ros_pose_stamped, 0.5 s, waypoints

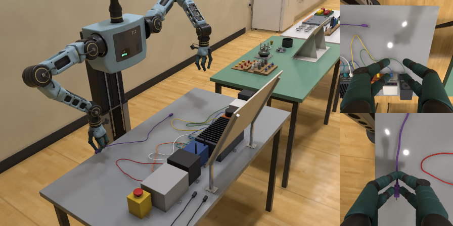R 147 -317 76, 0 1 -100, 99 13 0, 0, tips 18 -2 131, 19 7 131, -19 12 130, -19 -10 130. L 299 419 281, 0 0 -100, -1 100 0, 25, tips 18 20 131, 19 -21 131, -19 -20 131, -19 21 131. Base. Camera 1325 -1191 1051, -55 68 -49, 79 61 -6
right_pose: {position: {x: 0.1471, y: -0.3167, z: 0.0756}, orientation: {x: -0.660, y: -0.752, z: -0.002, w: 0.003}}
right_gripper: {position: 0.0000}
right_thumb: {thumb_x: 0.0184, thumb_y: -0.0020, thumb_z: 0.1308}
right_index: {index_x: 0.0186, index_y: 0.0070, index_z: 0.1314}
right_middle: {middle_x: -0.0186, middle_y: 0.0123, middle_z: 0.1301}
right_ring: {ring_x: -0.0186, ring_y: -0.0098, ring_z: 0.1298}
left_pose: {position: {x: 0.2990, y: 0.4187, z: 0.2808}, orientation: {x: -0.003, y: 1.000, z: 0.000, w: 0.001}}
left_gripper: {position: 0.0249}
left_thumb: {thumb_x: 0.0184, thumb_y: 0.0204, thumb_z: 0.1313}
left_index: {index_x: 0.0186, index_y: -0.0207, index_z: 0.1310}
left_middle: {middle_x: -0.0186, middle_y: -0.0205, middle_z: 0.1311}
left_ring: {ring_x: -0.0186, ring_y: 0.0207, ring_z: 0.1309}
base: {forward: 0.0000, left: 0.0000, turn_left: 0.000}

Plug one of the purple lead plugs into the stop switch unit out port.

right_pose: {position: {x: 0.2143, y: -0.4541, z: 0.1256}, orientation: {x: -0.468, y: -0.884, z: 0.000, w: -0.003}}
right_gripper: {position: 0.0003}
right_thumb: {thumb_x: 0.0184, thumb_y: 0.0283, thumb_z: 0.1081}
right_index: {index_x: 0.0186, index_y: -0.0358, index_z: 0.0941}
right_middle: {middle_x: -0.0186, middle_y: -0.0287, middle_z: 0.0993}
right_ring: {ring_x: -0.0186, ring_y: 0.0304, ring_z: 0.0982}
left_gripper: {position: 0.0243}
left_thumb: {thumb_x: 0.0184, thumb_y: 0.0191, thumb_z: 0.1310}
left_index: {index_x: 0.0186, index_y: -0.0202, index_z: 0.1309}
base: {forward: 0.0000, left: 0.0002, turn_left: 0.000}
